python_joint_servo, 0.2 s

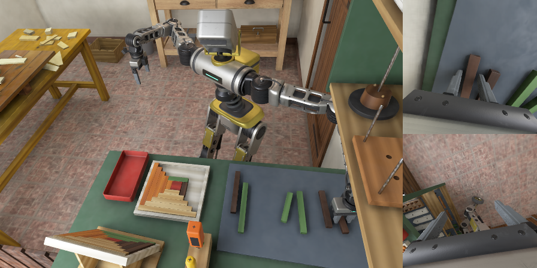R joints 90 120 -76 131 -81 101 -108, 198 -453 175, 0 0 -100, -87 -50 0, 110. L joints 83 109 -104 70 -81 71 5, 169 704 29, 0 0 -100, 71 -71 0, 36. Torso joints 427. Base. Camera 828 750 1049, -44 -53 -72, -71 70 -8
right.servo_j([1.571, 2.092, -1.320, 2.279, -1.406, 1.763, -1.890])
right.gripper.move(0.110)
left.servo_j([1.441, 1.896, -1.808, 1.222, -1.405, 1.247, 0.080])
left.gripper.move(0.036)
torso.move(0.427)
base.move(0.000, 0.000, 0.000)

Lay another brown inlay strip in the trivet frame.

left.servo_j([1.439, 1.896, -1.797, 1.224, -1.409, 1.255, 0.083])
